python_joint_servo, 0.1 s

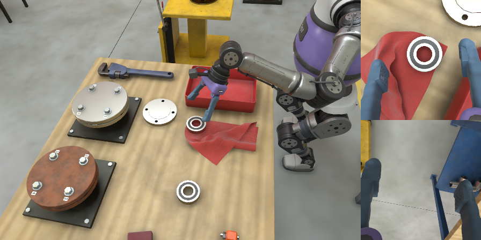R joints 119 9 -91 81 -62 98 -106, 445 6 201, 0 0 -100, 0 100 0, 100. L joints 65 68 -41 77 -124 88 34, 563 635 97, 42 31 -86, 59 -81 0, 96. Torso joints 161. Camera 455 1271 809, 17 -62 -77, -98 -20 -6
right.servo_j([2.071, 0.158, -1.584, 1.411, -1.090, 1.710, -1.857])
right.gripper.move(0.100)
left.servo_j([1.141, 1.191, -0.714, 1.347, -2.167, 1.527, 0.601])
left.gripper.move(0.096)
torso.move(0.161)

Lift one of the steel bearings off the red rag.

left.servo_j([1.135, 1.194, -0.714, 1.350, -2.166, 1.521, 0.603])
